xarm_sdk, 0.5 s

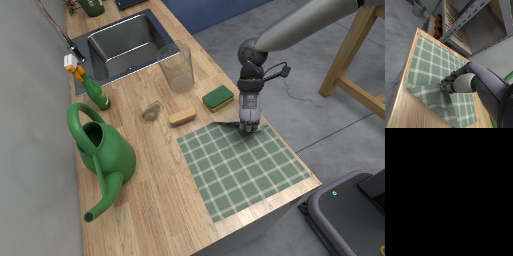R 505 -351 53, 0 0 -100, 58 82 0, 0, tips 13 35 106, 18 43 106, 3 39 106, -11 39 102. Camera 709 -98 543, -9 -57 -82, -90 40 -18
arm.set_servo_cartesian([505.3, -350.8, 53.1, 179.8, 0.0, 144.8])
arm.set_gripper_position(0)
arm.move_thumb(13.0, 34.7, 105.6)
arm.move_index(18.1, 43.0, 105.8)
arm.move_middle(3.4, 39.4, 105.9)
arm.move_ring(-10.7, 38.5, 101.7)

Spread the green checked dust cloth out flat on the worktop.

arm.set_servo_cartesian([477.0, -393.9, 58.0, 179.8, 0.0, 144.9])
arm.move_thumb(18.4, 74.0, 82.7)
arm.move_index(14.9, 19.2, 93.8)
arm.move_middle(4.7, 28.2, 99.2)
